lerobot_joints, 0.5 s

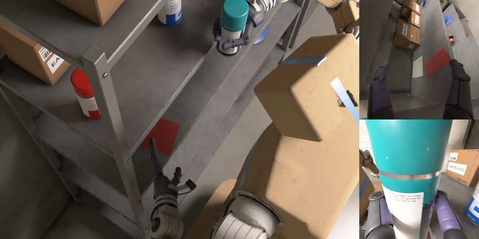R joints 25 52 -1 133 -46 22 172, 337 -131 1456, 23 97 1, 97 -23 0, 13, tips 0 -34 145, 0 -4 142. L joints -13 49 -23 130 -22 -11 65, 323 128 1169, 55 -76 -34, -56 -3 -83, 126, tips 0 75 146, 0 -74 147. Torso joints 765. Camera 8 523 2578, 23 -34 -91, -83 -56 0
{"right_j1.pos": 24.9, "right_j2.pos": 51.8, "right_j3.pos": -0.9, "right_j4.pos": 133.2, "right_j5.pos": -46.1, "right_j6.pos": 21.5, "right_j7.pos": 172.2, "right_grip.pos": 11, "right_thumb_x.pos": 0.0, "right_thumb_y.pos": -34.1, "right_thumb_z.pos": 144.7, "right_index_x.pos": 0.0, "right_index_y.pos": -4.3, "right_index_z.pos": 141.7, "left_j1.pos": -12.9, "left_j2.pos": 48.8, "left_j3.pos": -23.2, "left_j4.pos": 130.0, "left_j5.pos": -21.7, "left_j6.pos": -11.2, "left_j7.pos": 64.6, "left_grip.pos": 100, "left_thumb_x.pos": 0.0, "left_thumb_y.pos": 74.5, "left_thumb_z.pos": 146.0, "left_index_x.pos": 0.0, "left_index_y.pos": -74.0, "left_index_z.pos": 146.6, "t1.pos": 765.1}

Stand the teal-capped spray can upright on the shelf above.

{"right_j1.pos": 42.0, "right_j2.pos": 33.9, "right_j3.pos": -20.7, "right_j4.pos": 125.3, "right_j5.pos": -49.3, "right_j6.pos": -4.9, "right_j7.pos": 166.9, "right_grip.pos": 0, "right_thumb_x.pos": 0.0, "right_thumb_y.pos": -25.6, "right_thumb_z.pos": 143.8, "right_index_x.pos": 0.0, "right_index_y.pos": -19.2, "right_index_z.pos": 133.1, "left_j1.pos": -13.2, "left_j2.pos": 49.0, "left_j3.pos": -23.1, "left_j4.pos": 130.1, "left_j5.pos": -21.5, "left_j6.pos": -11.0, "left_j7.pos": 64.4, "left_grip.pos": 100, "left_thumb_x.pos": 0.0, "left_thumb_y.pos": 74.6, "left_thumb_z.pos": 146.0, "left_index_x.pos": 0.0, "left_index_y.pos": -74.1, "left_index_z.pos": 146.5, "t1.pos": 765.6}
